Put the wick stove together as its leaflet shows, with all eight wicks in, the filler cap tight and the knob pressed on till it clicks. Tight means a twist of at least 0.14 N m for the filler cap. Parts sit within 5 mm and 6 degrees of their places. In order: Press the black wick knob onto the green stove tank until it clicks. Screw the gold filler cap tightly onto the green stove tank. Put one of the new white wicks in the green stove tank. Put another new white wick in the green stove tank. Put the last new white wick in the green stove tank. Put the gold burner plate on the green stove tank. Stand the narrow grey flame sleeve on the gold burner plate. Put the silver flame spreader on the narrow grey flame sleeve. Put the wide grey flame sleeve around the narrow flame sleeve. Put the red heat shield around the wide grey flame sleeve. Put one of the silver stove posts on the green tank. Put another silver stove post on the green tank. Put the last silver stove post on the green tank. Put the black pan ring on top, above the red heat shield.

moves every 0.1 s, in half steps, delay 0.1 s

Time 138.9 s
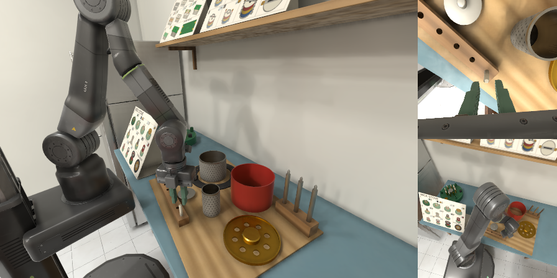C522 R475602372500600500597500476024e439460390

hold
hold
hold
R497510501
R499520502
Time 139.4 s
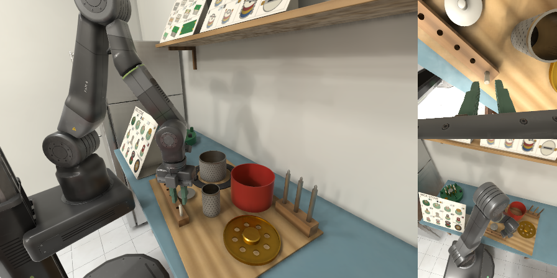C522 R475602372500600500597500476024e440460390

R499526502
R499528502
R497524501
R497516501
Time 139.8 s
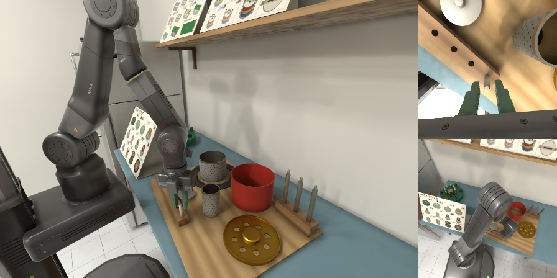C522 R475608373500600500597500476024e446464390

R497508501
hold
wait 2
R498500499500500500484
hold
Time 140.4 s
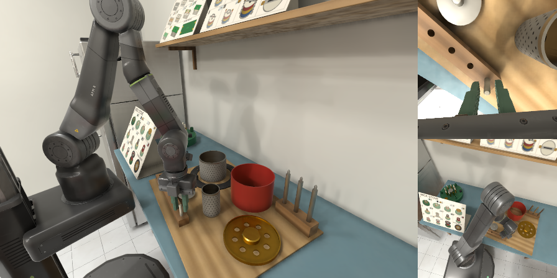C522 R475610373500600500597500476024e447465390

hold
R497498501
hold
hold
R497490501500500500497
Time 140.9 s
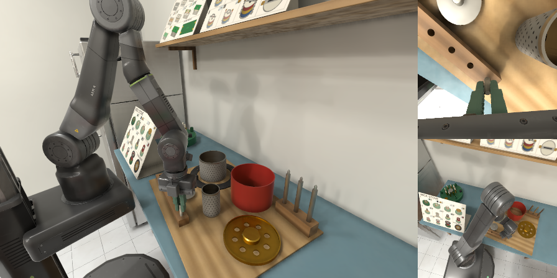C522 R475610373500600500597500476009e447465390

R497472501
R499458502
R499454502
R497458516
